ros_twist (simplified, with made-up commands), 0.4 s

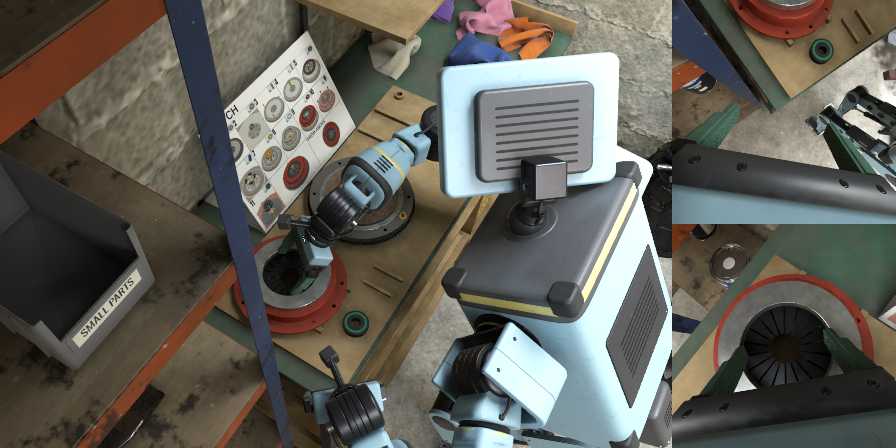R 547 207 80, 34 42 -84, 77 -64 0, 99. L 290 399 154, 33 -35 -88, -72 -70 0, 110. Base. Camera 89 724 1237, 31 -48 -82, -84 -55 0

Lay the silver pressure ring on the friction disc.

right_twist: {linear: {x: 0.001, y: 0.000, z: 0.009}, angular: {x: 0.00, y: 0.00, z: 0.00}}
right_gripper: {position: 0.110}
left_twist: {linear: {x: 0.000, y: 0.000, z: 0.000}, angular: {x: 0.00, y: 0.00, z: 0.00}}
left_gripper: {position: 0.110}
cmd_vel: {linear: {x: 0.000, y: 0.000}, angular: {z: 0.000}}
